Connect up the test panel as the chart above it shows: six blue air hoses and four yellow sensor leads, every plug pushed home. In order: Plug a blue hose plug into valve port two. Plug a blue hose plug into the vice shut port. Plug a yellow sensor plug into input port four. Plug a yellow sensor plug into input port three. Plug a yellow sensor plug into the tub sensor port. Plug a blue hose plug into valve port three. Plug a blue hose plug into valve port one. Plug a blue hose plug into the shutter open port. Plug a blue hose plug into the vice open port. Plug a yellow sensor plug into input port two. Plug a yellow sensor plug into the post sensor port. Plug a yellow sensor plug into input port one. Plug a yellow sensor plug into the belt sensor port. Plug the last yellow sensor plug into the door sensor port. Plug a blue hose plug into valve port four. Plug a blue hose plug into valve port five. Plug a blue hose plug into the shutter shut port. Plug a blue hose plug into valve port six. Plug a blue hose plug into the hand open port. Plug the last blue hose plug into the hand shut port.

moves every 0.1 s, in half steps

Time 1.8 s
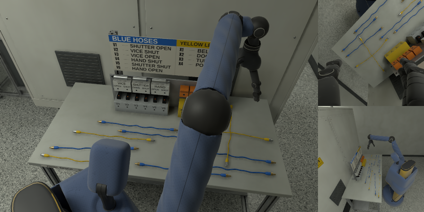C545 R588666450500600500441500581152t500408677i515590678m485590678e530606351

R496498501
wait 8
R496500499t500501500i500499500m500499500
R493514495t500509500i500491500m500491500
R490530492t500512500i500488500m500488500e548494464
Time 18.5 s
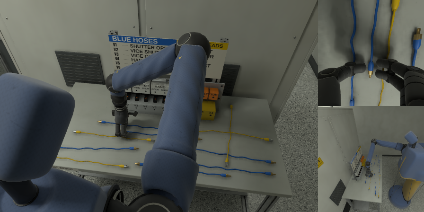C545 R453764467500600500489500401022t500477658i515522660m485522660e530610429

R499498498
hold
R499502498
R497508499
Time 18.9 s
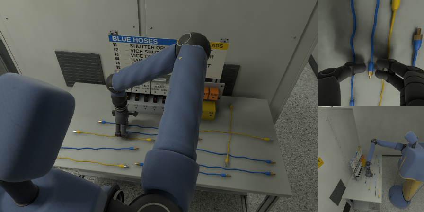C545 R453764467500600500489500401022t500477658i515522660m485522660e531611429

R496510497
R498510496
R499508498
R499508498
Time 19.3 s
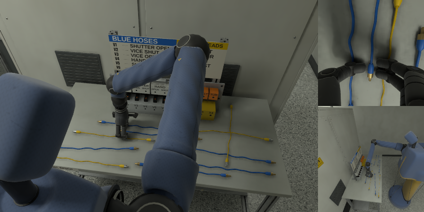C545 R453767467500600499489499401022t500477658i515522660m485522660e530613430

R499510498
R499496498
R497496499
hold
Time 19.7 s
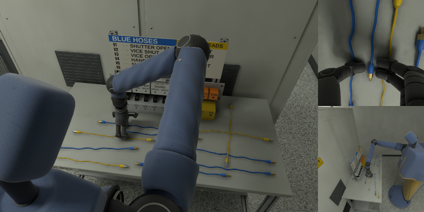C545 R453767467500600499489499401023t500477658i515522660m485522660e530613430

hold
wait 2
Rt500506500i500495500m500495500
hold
R499500498i500495500m500495500
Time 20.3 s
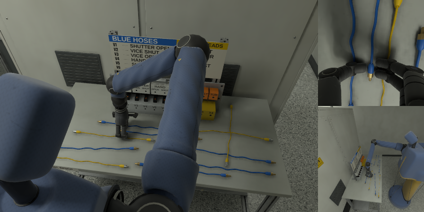C545 R453767467500600499489500401016t500480658i515519660m485519660e530613430

Rt500503500i500495500m500495500
Rt500503500i500495500m500495500
Rt500499500i500495500m500499500
Rt500498500i500495500m500501500
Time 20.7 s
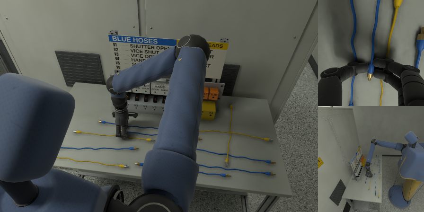C545 R453767467500600500489500401010t500482659i515514660m485516661e530613430

Ri500495500
Ri500498500
Rt500507497i500496497m500494498
Rt500515493i500490494m500489495
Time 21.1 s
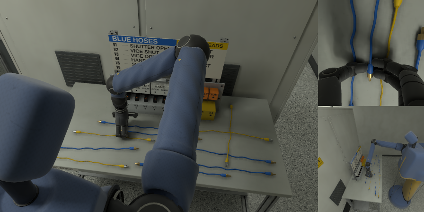C545 R453767467500600499489500401010t500481659i515511660m485516660e530613430

Rt500520488i500485491m500484492
Rt500519488i500485491m500484492
hold
Rt500518489
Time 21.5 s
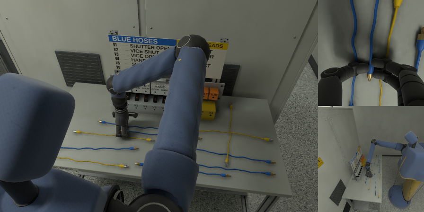C545 R453767467500600499489500401005t500484658i515509659m485514659e530613430

hold
Ri500485492
hold
hold
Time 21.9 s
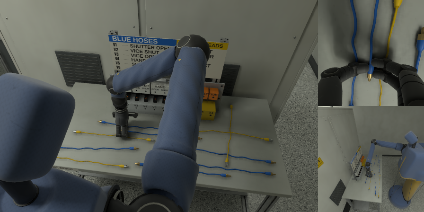C545 R453767467500600499489499401005t500484658i515509659m485514659e530613430

hold
hold
R496498497
R499490498
R501478497
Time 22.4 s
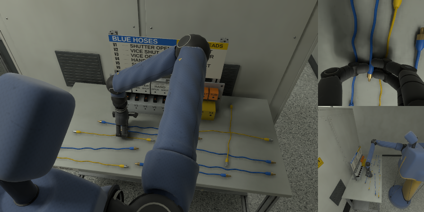C545 R453766467500600499489500401005t500484658i515509659m485514659e531612430

R504454498
R507422496
R516392496e529426473
R533364494e542402459
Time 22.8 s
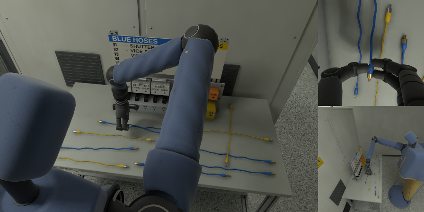C545 R457748466500600500489500401005t500484658i515510660m485514659e535602426

R550348491500500500500e560398447
R565346490e569402438
R578352489e574408430
R590354490e576412422
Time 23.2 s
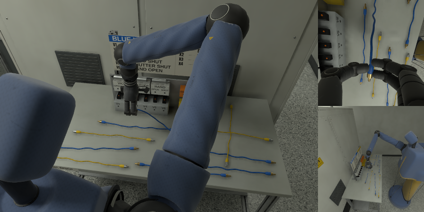C545 R472716464500600501489501401005t500484658i515510660m485514659e550580412

R600364487e580422416
R610374486499502498500e582434412
R619380485499506498500e580444409
R624388485497508499500e576452409
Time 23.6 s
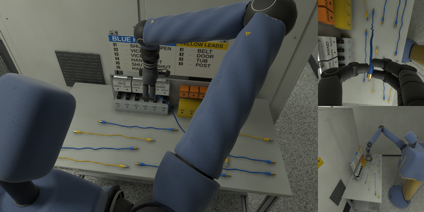C545 R496690461499600502486501401005t500484658i515510660m485514659e568564392

R618394486496510497500e564458413
R603398485498514496500e551462422
R574410485498516496500e535468438
R540426485499518498500e516474457
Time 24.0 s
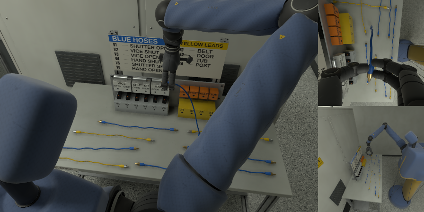C545 R515671458499600501477501403005t500484658i515510660m485514659e581556374

R509446486499518498500
R484468488498520496500
R467486490496520497500
R457498492499520498500
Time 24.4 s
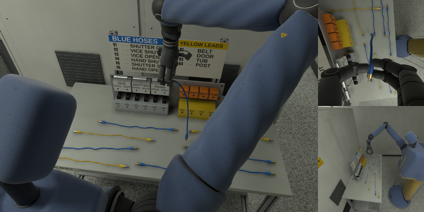C545 R512666456500600500463500407005t500484658i515510660m485514659e580553372

R448510496500520500500
R436526500500520500500
R426546510500518500500e462522557
R415562523500516500500e450530572
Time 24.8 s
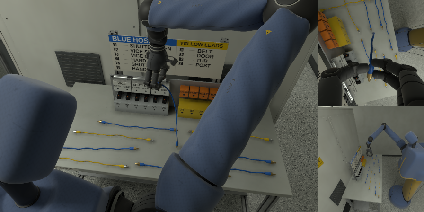C545 R499673458501600500450501413005t500484658i515510660m485514659e574555380

R408578536500518500500e443544583
R405590547501522502500e436558592
R404598554501530502500e432570594
R409602554501540502500e433578591
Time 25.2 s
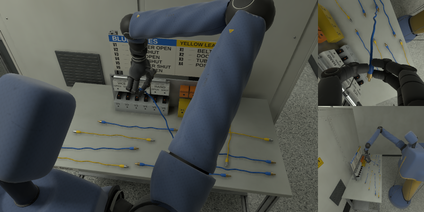C545 R479693469501600499434500425005t500484658i515510660m485514659e559566399

R411610550503550501500e436590587
R418616547505562502500e442602582
R424626541505572502500e446614577
R434634538505578502500e451622570
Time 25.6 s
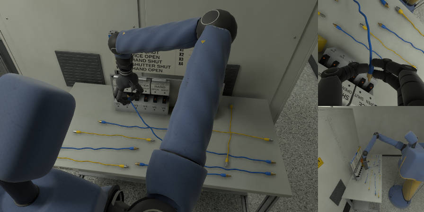C545 R462719479501600500407501463005t500484658i515510660m485514659e544586417

R443638533505576502500e455626561
R453638526505568502500e461626550
R466626521504552500500e464608538
R478604519503532501500e471590527
